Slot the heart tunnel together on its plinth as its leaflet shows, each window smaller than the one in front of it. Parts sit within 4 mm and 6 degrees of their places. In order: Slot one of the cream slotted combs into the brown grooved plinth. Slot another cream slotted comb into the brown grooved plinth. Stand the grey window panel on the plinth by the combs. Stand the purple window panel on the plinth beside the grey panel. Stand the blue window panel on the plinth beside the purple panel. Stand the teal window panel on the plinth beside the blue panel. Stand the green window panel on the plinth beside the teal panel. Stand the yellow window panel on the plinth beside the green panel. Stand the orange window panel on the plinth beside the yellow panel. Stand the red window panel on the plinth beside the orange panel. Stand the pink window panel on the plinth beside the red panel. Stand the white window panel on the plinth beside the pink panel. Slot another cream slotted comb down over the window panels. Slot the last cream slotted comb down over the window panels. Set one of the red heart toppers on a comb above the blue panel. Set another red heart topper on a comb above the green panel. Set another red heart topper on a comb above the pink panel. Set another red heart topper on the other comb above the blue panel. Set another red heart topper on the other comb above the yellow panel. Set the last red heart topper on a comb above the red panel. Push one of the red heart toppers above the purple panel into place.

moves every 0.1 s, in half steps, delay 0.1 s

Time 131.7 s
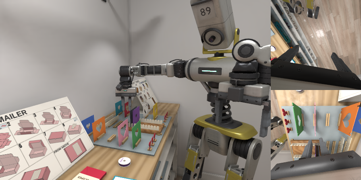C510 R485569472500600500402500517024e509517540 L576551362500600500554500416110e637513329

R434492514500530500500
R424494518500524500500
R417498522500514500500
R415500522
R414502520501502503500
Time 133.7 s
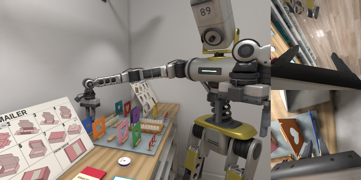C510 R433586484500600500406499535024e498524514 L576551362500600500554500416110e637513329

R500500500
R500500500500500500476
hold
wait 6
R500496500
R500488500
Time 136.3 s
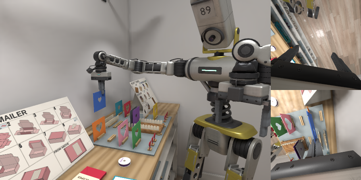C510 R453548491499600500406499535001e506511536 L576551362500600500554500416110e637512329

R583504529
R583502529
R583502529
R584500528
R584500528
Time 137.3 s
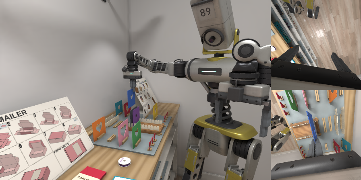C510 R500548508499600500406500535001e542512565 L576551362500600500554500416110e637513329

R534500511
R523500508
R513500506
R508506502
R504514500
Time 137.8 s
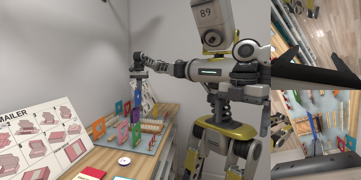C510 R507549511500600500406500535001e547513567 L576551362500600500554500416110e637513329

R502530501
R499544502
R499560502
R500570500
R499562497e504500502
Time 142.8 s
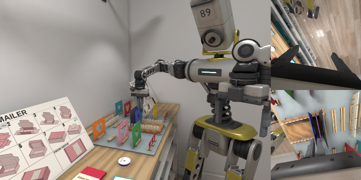C510 R507576511499600500406499535009e550511568 L576551362500600500554500416110e637513329

R500476500
R500488500
hold
hold
R493500510500500500515
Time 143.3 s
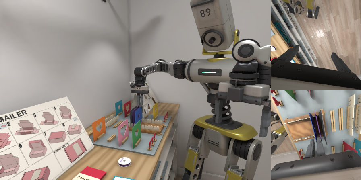C510 R507573511499600500406499535009e550511568 L576551362500600500554500416110e637513329

R486498522
R478496534
R471494544
R462492555498500499500e514504504
R457490566 Le500500500
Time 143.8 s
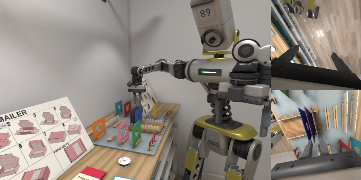C510 R500571521500600500406500535024e554511569 L576551362500600500554500416110e637513329

R454496571
R453500573
R449498573
R450500571
R453504573
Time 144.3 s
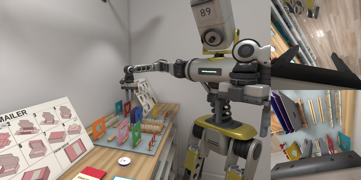C510 R487571541500600499406500535024e553511569 L576551362500600500554500416110e637513329

R454506576
R455504574
R453504573e470508493
R451504572
R452506570
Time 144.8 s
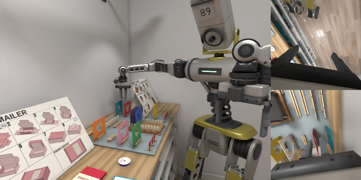C510 R474572562500600499406500535024e545512567 L576551362500600500554500416110e637513329

R457516566
R461528557
R475542535
R491552511
R497546501e493510497
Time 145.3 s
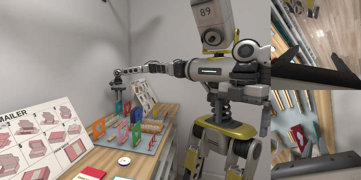C510 R466581573500600499406500535024e536513563 L576551362500600500554500416110e637513329

R500534500
R500522500
R501512498
R500506500
hold
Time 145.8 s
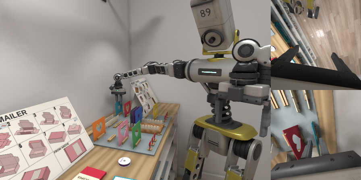C510 R466586573500600499406500535024e535514562 L576551362500600500554500416110e637514329

hold
hold
R501500498500500500476
hold
hold
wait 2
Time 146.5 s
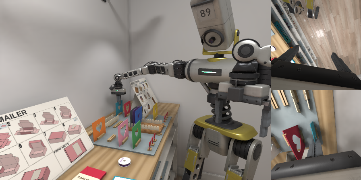C510 R466587573500600499406500535001e535514562 L576551362500600500554500416110e637514329

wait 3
R500494500
R500488500
R500478500
R500466500
R499452502
R497438501
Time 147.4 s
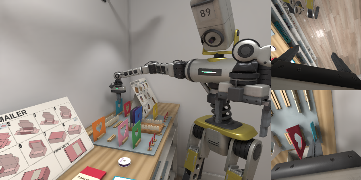C510 R466580574500600500406500535001e537514563 L576551362500600500554500416110e637514329

R498426499
R501418498
R501416498
R503418495
R512428479
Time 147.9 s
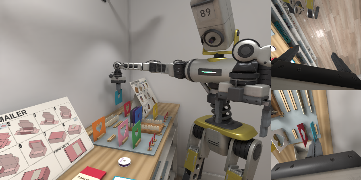C510 R466559573499600499406500535001e537512563 L576551362500600500554500416110e637514329

R522442462e513504506
R532466444 Le502496501
R540488432
R545500426
R548502425
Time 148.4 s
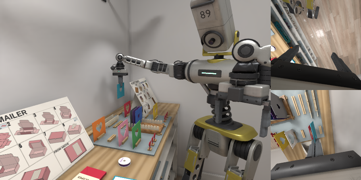C510 R474548560499600500406499535001e544513566 L576551362500600500554500416110e637513329

R547502427
R544504428
R542504427
R541502424
R544502423
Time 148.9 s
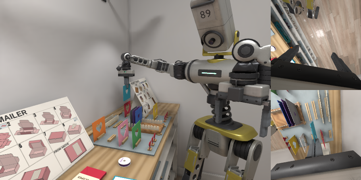C510 R486548540499600500406499535001e550512568 L576551362500600500554500416110e637513329

R544502428
R544502428
R542502427
R541502426
R540502428
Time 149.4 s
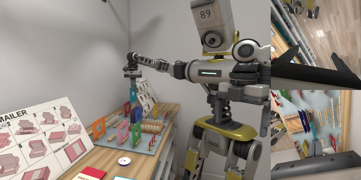C510 R499548520499600500406499535001e549512568 L576551362500600500554500416110e637513329

R535500439
R530500450
R525500461
R520500470
R514500480
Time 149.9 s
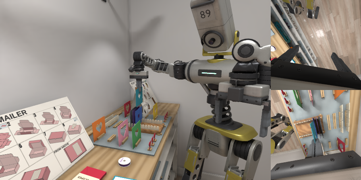C510 R507548505499600500406499535001e542512565 L576551362500600500554500416110e637513329

R508500486
R503506493
R501514498
R500528500
R501544498
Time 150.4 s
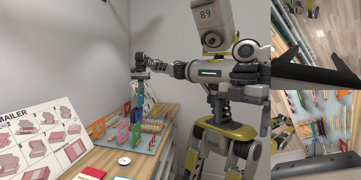C510 R509551503500600500406500535001e542512565 L576551362500600500554500416110e637513329

R501560498
R500570500
R500564500e504502502
R500550500
R500536500
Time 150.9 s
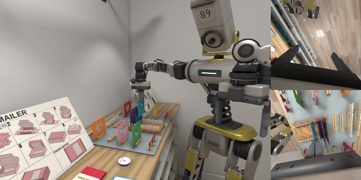C510 R509567502500600500406500535001e543511566 L576551362500600500554500416110e637513329

R502528501
R500518500
R501510498
hold
R500500500
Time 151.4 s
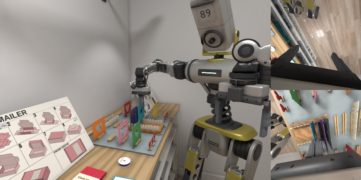C510 R509573502500600500406500535001e543511566 L576551362500600500554500416110e637513329

hold
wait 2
R500504500
R499508502
R499510502
R500512500
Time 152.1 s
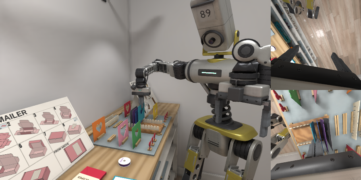C510 R509575503499600499406500535001e543511566 L576551362500600500554500416110e637513329

R500512500
R500510500
R500508500
R500510500
R502510501
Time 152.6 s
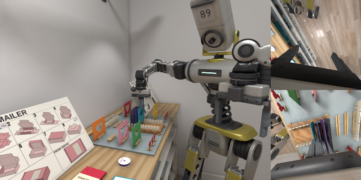C510 R509578503500600500406500535001e542510565 L576551362500600500554500416110e637513329

R502510501
R500510500
R499510502
R499510502
R498510499
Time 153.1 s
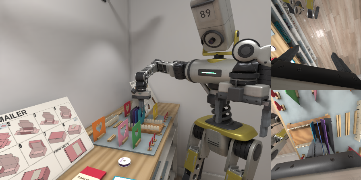C510 R509580503500600499406500535001e542510565 L576551362500600500554500416110e637513329

R498510499
R500506500
R499504502
R499504502
hold
hold
R500500500
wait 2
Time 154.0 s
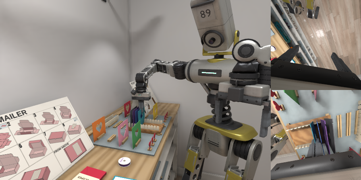C510 R509582503500600499406500535001e541510565 L576551362500600500554500416110e637513329

hold
R500500500500500500514
R499500502500500500509
hold
R500500500
hold
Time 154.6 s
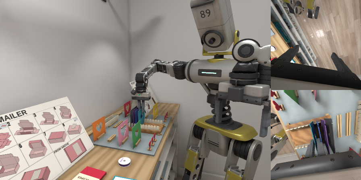C510 R509582503500600499406500535010e542510565 L576551362500600500554500416110e637513329

hold
R500498500
R500490500
R500478500
R500464500
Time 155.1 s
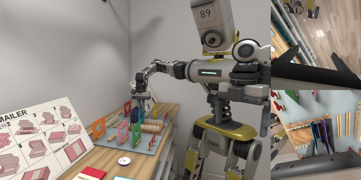C510 R509579503500600499406500535010e542510565 L576551362500600500554500416110e637513329

R500458500
R500456500
R500464500
R502482501
hold
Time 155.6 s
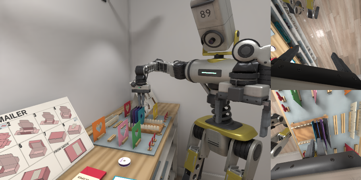C510 R509569503500600499406500535010e544510566 L576551362500600500554500416110e637513329

R500500500
hold
B500500497
B500500486
B500500469
B500500453
R501500503 L497500501 B500500442
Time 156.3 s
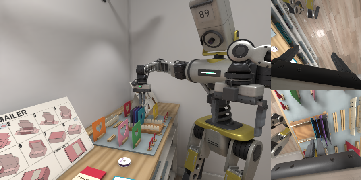C510 R511569507500600500408500539010e549510569 L571551364500600500550500414110e631513328

B500500438
B500500440
B500500449
B500500463
B500500481
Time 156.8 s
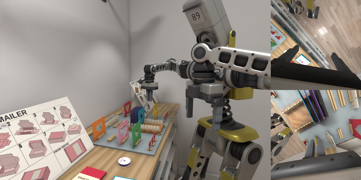C510 R526569529499600499420500560010e579510580 L551551376500600500529500404110e599513326

R498500499 L503500499
R499500497
hold
hold
R498500499500500500514
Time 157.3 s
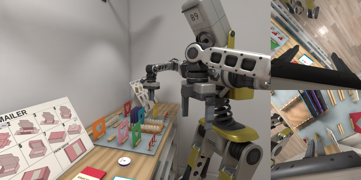C510 R527569530499600500421500561010e579510581 L549551377500600500527500404110e598513326

R498498490500496500500
R494498480500490500500
R489498466500484500500
R482496452500480500500
R476494436500474500500
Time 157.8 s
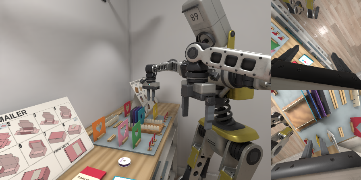C510 R526569525499600500416500554024e570512580 L549551377500600500527500404110e598513326

R475494425500472500500
R474496418500476500500
R473498415500484500500
R471500414
R471504414500498500500
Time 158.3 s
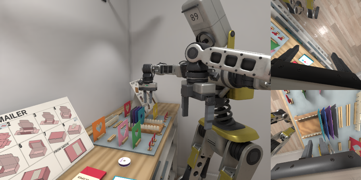C510 R519568503500600500407500535024e542520568 L549551377500600500527500404110e598513326

R473504415e415516430
R473502415
R473498415
R473496415
R470500416
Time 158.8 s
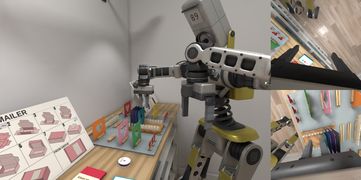C510 R511568479500600500406500535024e521524547 L549551377500600500527500404110e598513326

R470504416
R470504416
R473508419
R477528435
R483550450499500502500
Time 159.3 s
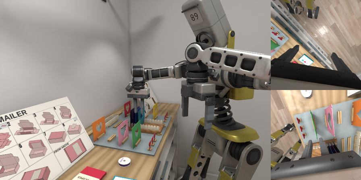C510 R503570456500600500406500535024e512527525 L549551377500600500527500404110e598513326

R488560473
R493558492
R497546501
R501534503
R499522502
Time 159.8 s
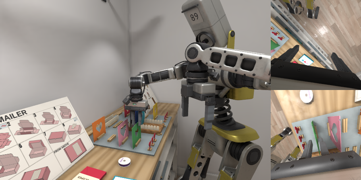C510 R501584451500600500406500535024e512533522 L549551377500600500527500404110e598513326

R499514502
hold
R500502500
hold
hold
R503500499500500500476
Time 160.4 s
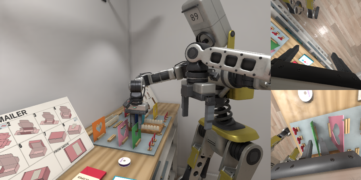C510 R501587451499600500406500535024e512534523 L549551377500600500527500404110e598513326

R503500497
hold
hold
hold
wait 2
R500494500
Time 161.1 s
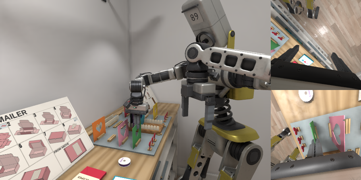C510 R502587451499600500406500535001e512534522 L549551377500600500527500404110e598513326

R500488500
R500478500
R500470500
R501456503
R501444507
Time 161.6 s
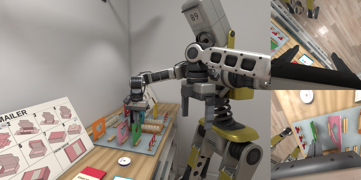C510 R502579451499600500406499535001e512531522 L549551377500600500527500404110e598513326

R502450529
R504462554
R505480571
R505494575
R510502573
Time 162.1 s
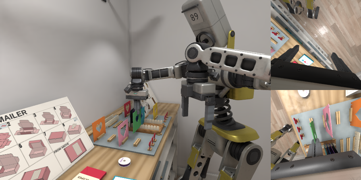C510 R503571466499600500406499535001e516526536 L549551377500600500527500404110e598513326

R518502572501500498500
R523502574
R525502575
R527502574
R528502572
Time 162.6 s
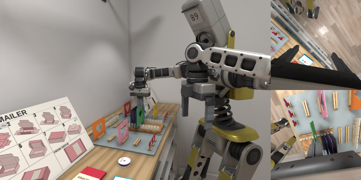C510 R509571487500600500406500535001e528525556 L549551377500600500527500404110e598513326

R522502563
R517504550
R514508537
R512508527
R508506517
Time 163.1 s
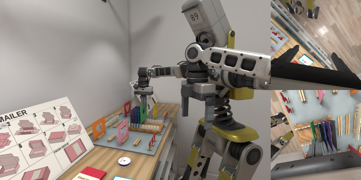C510 R513573500500600500406500535001e539522567 L549551377500600500527500404110e598513326

R504504511
hold
R499500502
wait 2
R500500500
R499504502
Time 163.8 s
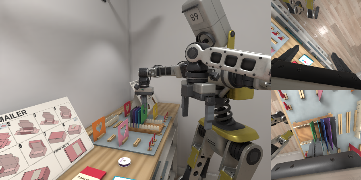C510 R514573501500600500406500535001e541522568 L549551377500600500527500404110e598513326

R499508502
R499510502
R497512501
R497510501
R498510499
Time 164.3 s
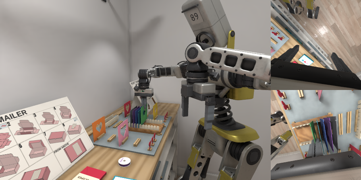C510 R513576501500600500406500535001e541523568 L549551377500600500527500404110e598513326

R500510500
R500510500
R500510500
R500510500
R500510500
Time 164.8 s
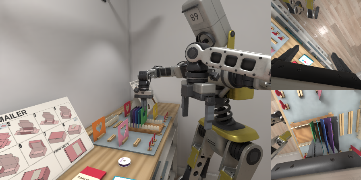C510 R513579501500600500406500535001e541523568 L549551377500600500527500404110e598513326

R500510500
R500510500
R500510500
R500508500
R498506499
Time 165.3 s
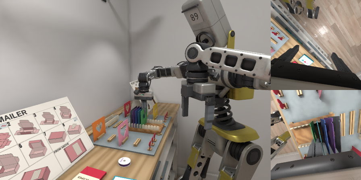C510 R513581501500600500406500535001e541524568 L549551377500600500527500404110e598513326

R498506499
R499506502
hold
hold
R500500500
hold
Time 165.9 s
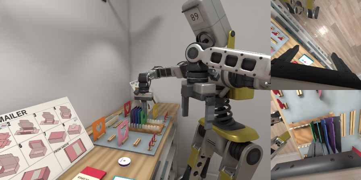C510 R513582501500600500406500535001e541524568 L549551377500600500527500404110e598513326

hold
hold
R498500499500500500514
R498500499500500500509
hold
hold
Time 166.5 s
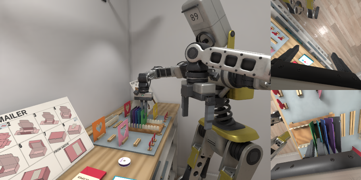C510 R513582501500600500406500535010e541524568 L549551377500600500527500404110e598513326

hold
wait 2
R502494501
R502486501
R499476502
R499470502
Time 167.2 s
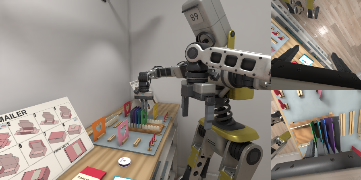C510 R513579501500600500406500535010e541523568 L549551377500600500527500404110e598513326

R502468501
R501474498
R501488498
R500498500
hold
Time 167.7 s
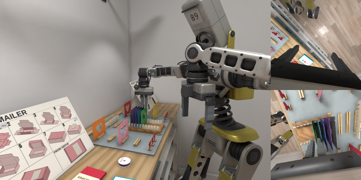C510 R513573501500600500406500535010e541522568 L549551377500600500527500404110e598513326

hold
R505498509500500500514
R511498518
R516496532
R522494543
R529494557
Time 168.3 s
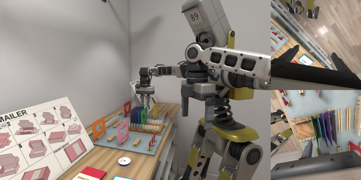C510 R517572508500600500406500535024e549519573 L549551377500600500527500404110e598513326

R533494566
R538496570
R537500572
R537504572
R537504572
